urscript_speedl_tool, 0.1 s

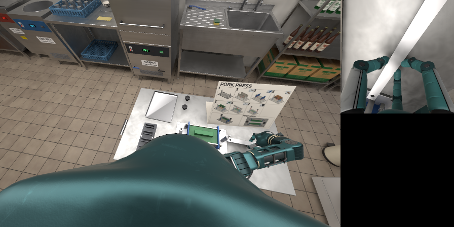R 511 719 166, -3 100 0, -17 0 -98, 27, tips 0 -30 153, 16 9 149, -15 8 151. Base. Camera 741, 0 88 48, 100 0 0

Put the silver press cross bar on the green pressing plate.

speedl(in_tool([0.005, -0.002, -0.022, 0.00, 0.00, 0.00]), a=5)
rq_move(234)
set_thumb([0.000, 0.000, 0.000])
set_index([0.000, 0.000, 0.000])
set_middle([0.000, -0.010, 0.000])
set_base([0.000, 0.000, 0.00])
